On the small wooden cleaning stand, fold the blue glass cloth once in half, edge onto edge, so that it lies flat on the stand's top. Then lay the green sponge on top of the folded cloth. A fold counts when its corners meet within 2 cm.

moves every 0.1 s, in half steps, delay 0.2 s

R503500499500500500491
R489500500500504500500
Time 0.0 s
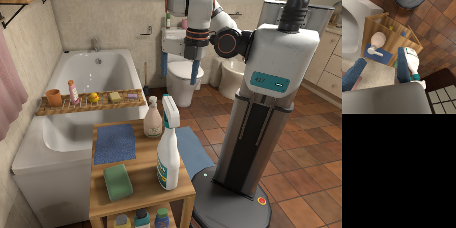C534 R520570401500600500588500453096e513504465

R471500504500510500474
R447502506500518500500
R424506509502526501484
R412508513502532501500
R408510513501534503489
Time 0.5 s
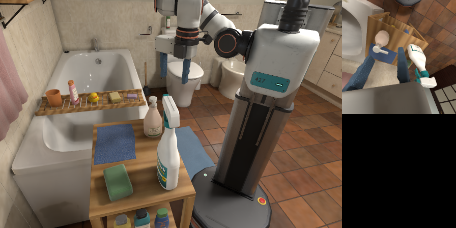C534 R508571402501600499581499441056e504516468

R406514513501534503500
R405516515503534503491
R407518515503534503500
R408522513501532503494
R408526513501532503500
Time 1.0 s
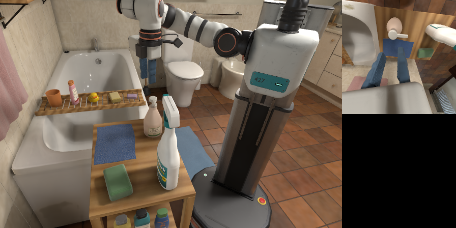C534 R482575406501600499558499419036e496536468

R410530514503532503497
R414530514503530503500
R419530511501528503500
R433526508501524504500
R454520505501518504500
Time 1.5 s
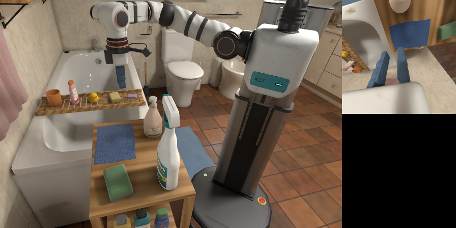C534 R458584410502600500533500406027e496529463

R476510502
R491502501
R498498499499502502500
hold
hold
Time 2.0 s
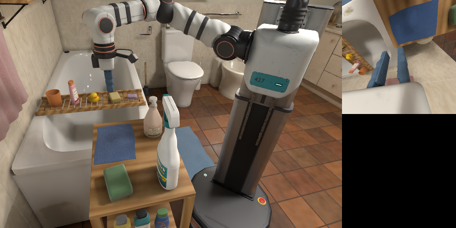C534 R451587411500600500525500403027e495528460

R502502501
R504512499e499514502
R504524499e500528500
R502536501e500538500
R500544500e498542499
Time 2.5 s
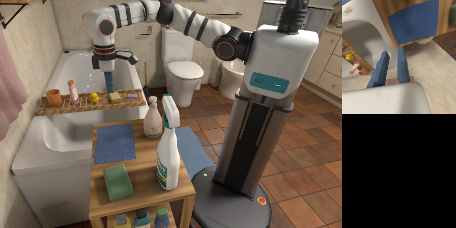C534 R451590411500600500524500403027e495531460

R503548499e498544499
R504542499e500544500
R503538499e500542500
R502538501e500542500
R502540501e500542500
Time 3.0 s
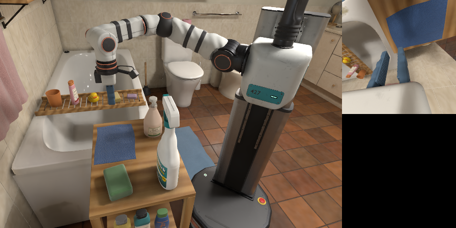C534 R451602411500600500524500403027e495542460

R503540499e500542500
R503542499e500542500
R502538501e500540500
R502534501e500538500
R503536499e500540500
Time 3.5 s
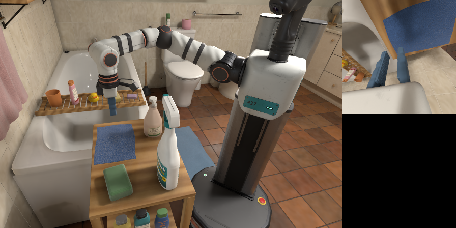C534 R451614411500600500524500403027e495554460

R503540499e500542500
R502540501e500542500
R502536501e500540500
R503528499e500536500
R503516499e501524498
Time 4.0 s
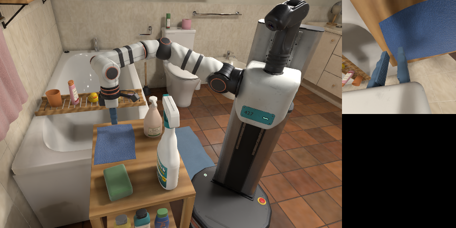C534 R451624411500600500524500403027e495565460

hold
hold
hold
R502500501
hold
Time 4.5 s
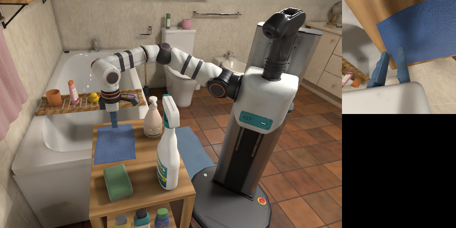C534 R451626411500600500524500403027e495567460

R502502501
R502506501
R501508503
R503510503
R503510503
R502510501499498502500
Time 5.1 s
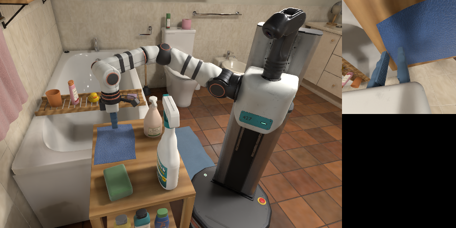C534 R451628411500600500524500403027e495569460

R502510501
R502510501
R500510500
R500510500
R502498501
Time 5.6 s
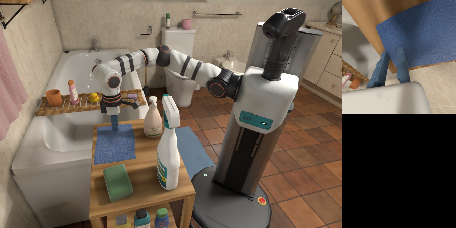C534 R451631412500600500525500403027e495571461

hold
R501500498
hold
hold
R502500501
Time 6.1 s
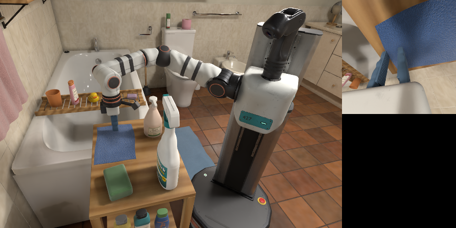C534 R451631411499600500525500403027e495571461

hold
R502500501498500499500
R503504499
R503506499
R502506501500500500492
hold
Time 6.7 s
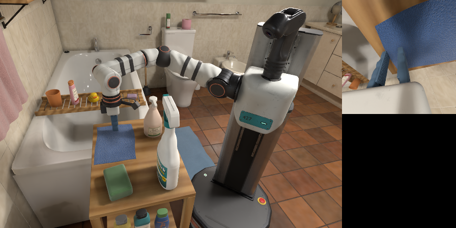C534 R451631412500600499525499403027e494571461

hold
hold
R501506496498500499493
hold
R501506498500500500495
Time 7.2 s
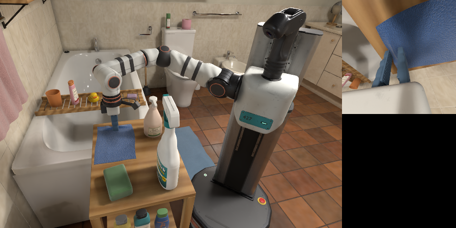C534 R451631412499600499525499403016e494571461

hold
R501504496499500497493
hold
R503506499500500500500
hold
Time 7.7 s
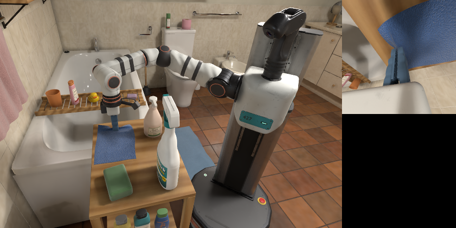C534 R451631412500600499525499403002e494571461

hold
hold
R500480500
R500458500500502500500
R501432503
R504410506498500499500
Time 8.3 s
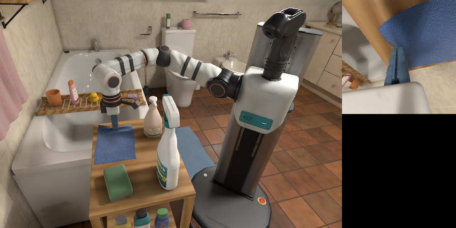C534 R450628412500600499525499403002e495569461

R506400513492500497500
R507400515487500495500
R505404515485500495500
R507408511485500495500
R505416508486500497500
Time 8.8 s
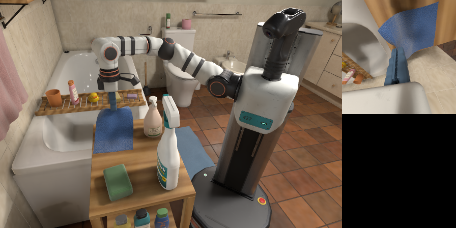C534 R451603415502600492524492403002e499561462

R505430504488500498500
R507458492491500497500
R509486476494500498500
R511510459
R515528446
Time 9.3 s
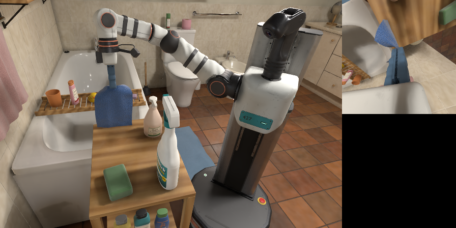C534 R452586415505598481524480405002e501555459

R519538435
R520544428
R520550426
R521554425
R520556426
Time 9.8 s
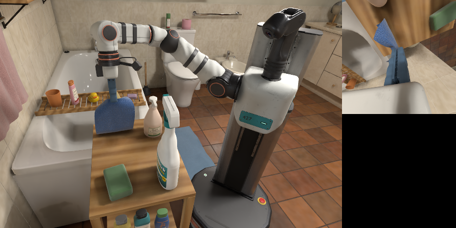C534 R456595398505598481524481405002e500553453

R520556428
R520552428
R519548430
R516536444
R512524460
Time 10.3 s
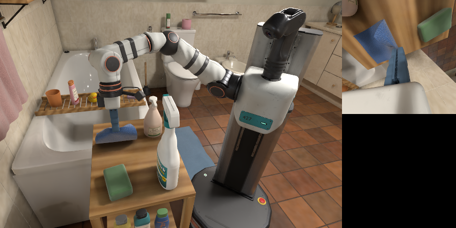C534 R462610378505598482524481405002e500552439

R508512477
R504504489
hold
R502500501
hold
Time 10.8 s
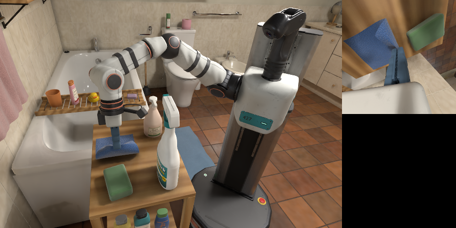C534 R463615370505598481524480405002e500552434

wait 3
R504498501
hold
R504498499
hold
hold
R502498501
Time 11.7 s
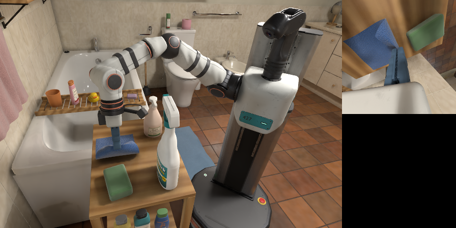C534 R464615370505598481523480405002e500552434

hold
R499494508508500503500
R493486521521498506500
R484484539527498508500
R478488556523496508500
R472500566515496505500
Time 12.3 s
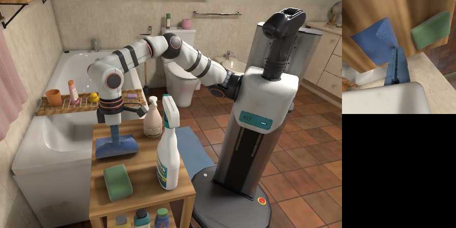C534 R462613375502600493525493403002e501551431

R467518573
R467532567
R473542556
R488546540
R506542525
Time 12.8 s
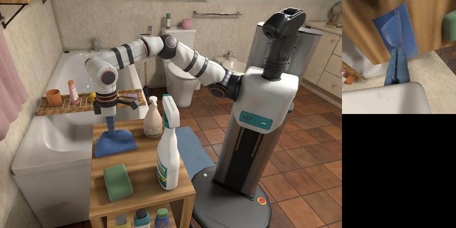C534 R453619392500600499527499404002e497556442

R520534516
R528526510
R519520507
R499516502
R492512499
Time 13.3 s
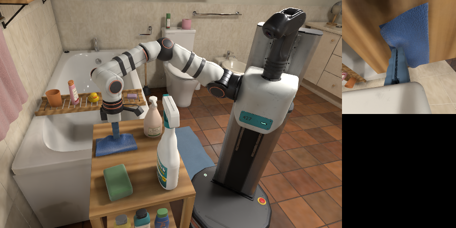C534 R456628397499600499527500404002e496560449

hold
hold
hold
hold
R499486496
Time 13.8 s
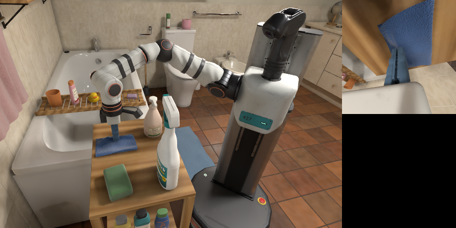C534 R455630397500600500527500404002e495560448

R498474495503498499500
R496474494
R495482496500500500500
R496490499
hold
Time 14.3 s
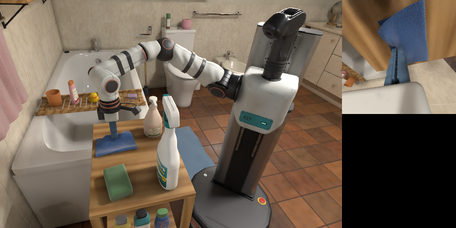C534 R454625396500600501527500404002e496558445

R500498500
hold
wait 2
R499500502
R494502504499500502500
R499508504
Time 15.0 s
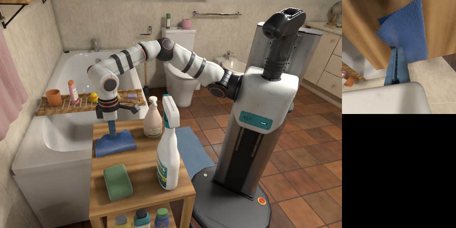C534 R453625396500600500527500404002e496559445

R505512504
R509514503
R510516502
R510514502
R508510503
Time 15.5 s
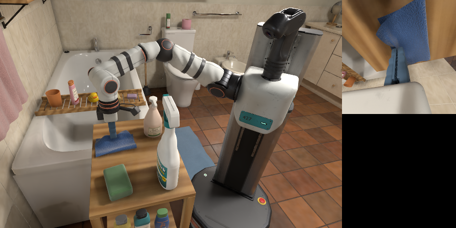C534 R453628396499600500527500404002e496560446

hold
hold
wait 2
R503498499500504500500
R505496498501510498500
R505498498501510498500
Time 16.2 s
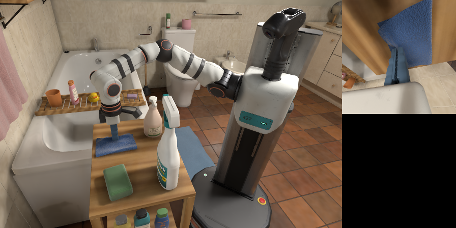C534 R454630397500600500527500404002e495560447

R504502499500508500500
R504502501
hold
hold
R503500499500500500518
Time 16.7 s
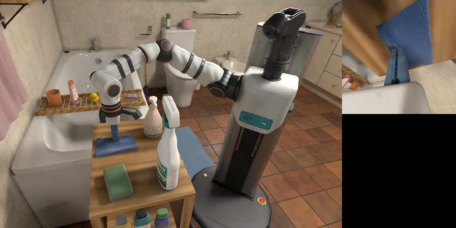C534 R455630396500600500520500402002e495560447

hold
R502498501
hold
hold
hold
R503494499
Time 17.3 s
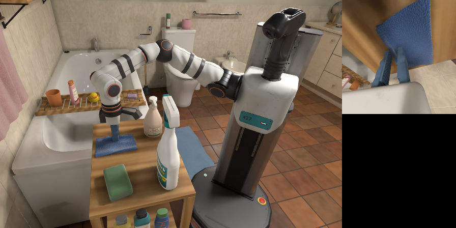C534 R455630396500600500520500402020e495560447

R502474501
R503452497500504500513
R506450472496522492500
R506460447493542485525
R505474434492552482500
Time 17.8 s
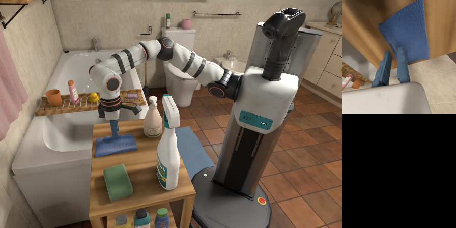C534 R455622394503600499513498401027e497557444

R506482430490554481512
R506488430487556483500
R506492430485556484508
R506496430485556484500
R506498430487556483507
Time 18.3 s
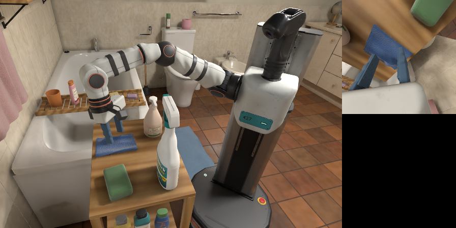C534 R456617375515598484461491408065e497559429

R506500430489556483500
R506502430489556483506
R507502432487556483500
R506502436487554483500
R506502447488544485500
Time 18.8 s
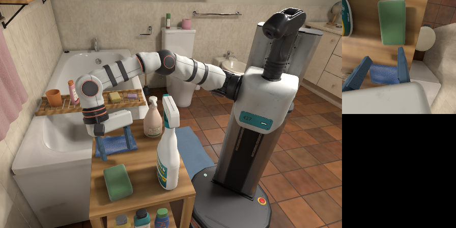C534 R458617356518592466418494443078e498563421

R504504459490534488500
R503502475492520493500
R502502490495510496503
R503500497498504499503
hold
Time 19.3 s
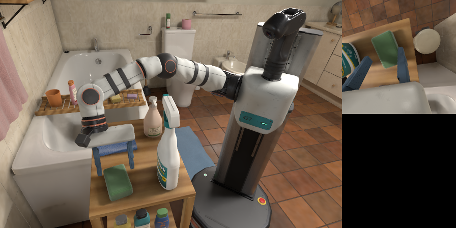C534 R458618346516588455405500468080e498564418

hold
hold
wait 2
R503512503500504500500
R503526503500506500500
R503530503500504500500
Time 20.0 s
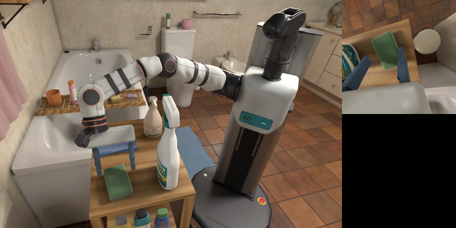C534 R459619346515588455405500469081e498564419

R504530501
R502528501
R504522501500500500483
R508512503
R513502505498500499469
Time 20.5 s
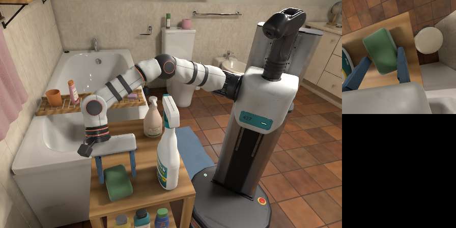C534 R459628346514588455404500471080e497565419

R517498506
R517498506
hold
R506496502
R502480507
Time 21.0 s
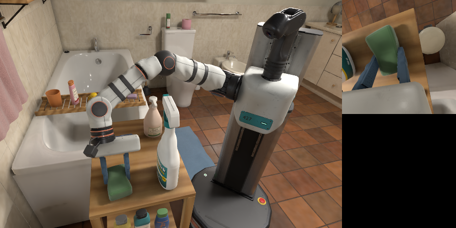C534 R462628347514587454404500471051e497563422

R498462516
R491456542
R484458567502502501500
R480468584
R477482592
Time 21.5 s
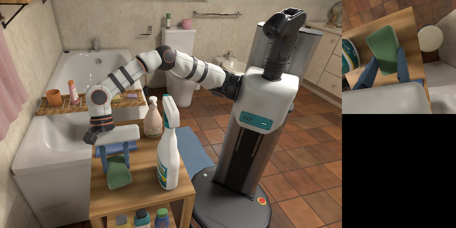C534 R459619356514588454404500471051e497559430

R476494596500502500500
R477504594
R478512590
R479516582
R485516560
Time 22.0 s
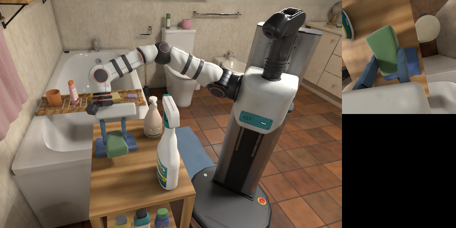C534 R453618381513587453404500472051e494566453

R492514540504502499500
R497508520
hold
hold
hold
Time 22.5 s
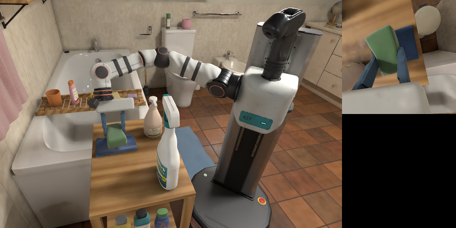C534 R450621391513588454404500473051e494571459

R502512501506506502500
R504524499509510503500
R505526498509510503500
R503522497508510503517
R497512497506506502500
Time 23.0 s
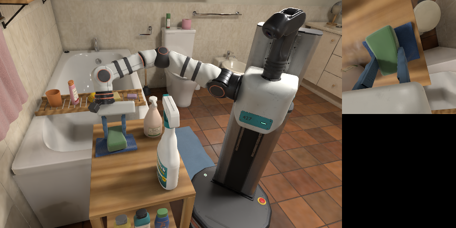C534 R450626390509590458402500479051e494571459

R490502498502502501528
R488498498
R491496497
R494476498
R500452500502500501500
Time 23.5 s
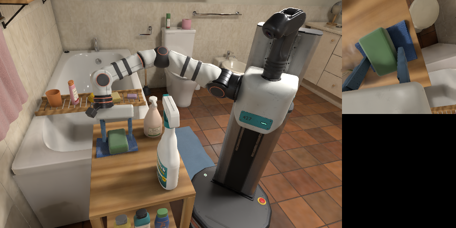C534 R447627390508591460402500481080e493570455

R504432501506500506500
R504422499511500510500
R503428499518500515500
R503444499521500518500
R503468499514502514500
